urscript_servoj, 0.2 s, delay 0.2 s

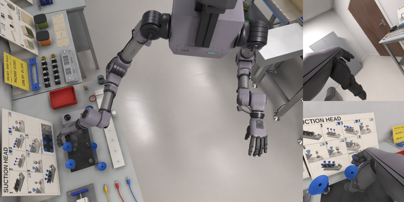R joints 1 32 87 -14 -67 124, 493 -596 124, 61 -10 -79, -19 -98 -3, 61, tips 14 9 125, 24 85 125, 5 84 126, -11 40 65, -27 38 59. L joints -30 12 134 -2 -37 14, 399 300 182, 50 0 -87, -87 0 -50, 96, tips 15 12 123, 26 -105 124, 5 -106 125, -16 -106 122, -40 -102 103. Torso joints 578. Base. Camera 858 -135 1306, -50 -5 -87, -12 99 1
servoj([0.0200, 0.5584, 1.5240, -0.2412, -1.1632, 2.1614]) # right
rq_move(93) # right
set_thumb([0.014, 0.009, 0.125]) # right
set_index([0.024, 0.085, 0.125]) # right
set_middle([0.005, 0.084, 0.126]) # right
set_ring([-0.011, 0.040, 0.065]) # right
set_little([-0.027, 0.038, 0.059]) # right
servoj([-0.5163, 0.2093, 2.3345, -0.0393, -0.6499, 0.2422]) # left
rq_move(0) # left
set_thumb([0.015, 0.012, 0.123]) # left
set_index([0.026, -0.105, 0.124]) # left
set_middle([0.005, -0.106, 0.125]) # left
set_ring([-0.016, -0.106, 0.122]) # left
set_little([-0.040, -0.102, 0.103]) # left
set_torso([0.578])
set_base([0.000, 0.000, 0.0000])

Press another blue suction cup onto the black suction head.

servoj([-0.0246, 0.6007, 1.6094, -0.2038, -1.2158, 2.1752]) # right
rq_move(97) # right
set_thumb([0.015, 0.009, 0.125]) # right
set_ring([-0.012, 0.040, 0.066]) # right
servoj([-0.5170, 0.2079, 2.3350, -0.0390, -0.6500, 0.2408]) # left
